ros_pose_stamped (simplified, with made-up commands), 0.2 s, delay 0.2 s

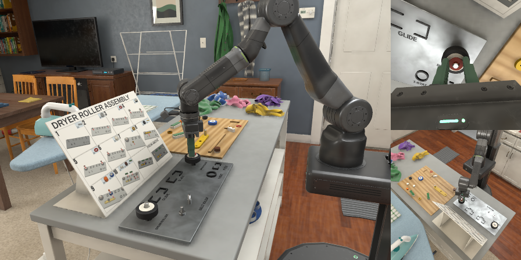R 567 201 64, 0 0 -100, 49 -87 0, 26. Base. Camera 181 1100 484, 36 -88 -33, -93 -36 -4
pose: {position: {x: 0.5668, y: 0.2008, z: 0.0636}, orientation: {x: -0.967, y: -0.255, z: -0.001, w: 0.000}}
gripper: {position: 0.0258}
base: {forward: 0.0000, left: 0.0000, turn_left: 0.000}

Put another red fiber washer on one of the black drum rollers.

pose: {position: {x: 0.5670, y: 0.2008, z: 0.0623}, orientation: {x: -0.967, y: -0.255, z: 0.000, w: -0.001}}
gripper: {position: 0.0408}
base: {forward: 0.0000, left: 0.0001, turn_left: 0.000}
